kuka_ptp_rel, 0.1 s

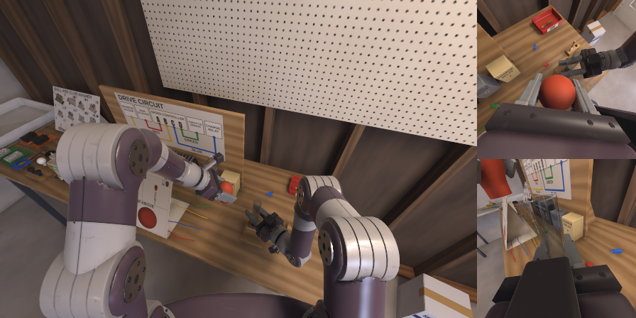R joints 0 40 61 93 -38 -93 -9, 456 -53 180, 78 61 -14, 62 -79 0, 32. L joints -3 18 17 113 72 39 51, 453 34 307, 22 -61 -76, -94 -33 0, 55. Torso joints 803. Base. Camera 25 0 882, 72 0 -70, 0 -100 0

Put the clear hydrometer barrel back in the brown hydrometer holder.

R: PTP_REL {A1 0.06, A2 1.99, A3 0.09, A4 -1.77, A5 -0.07, A6 -0.24, A7 -0.21}
R: GRIP(0.0)
L: GRIP(45.7)
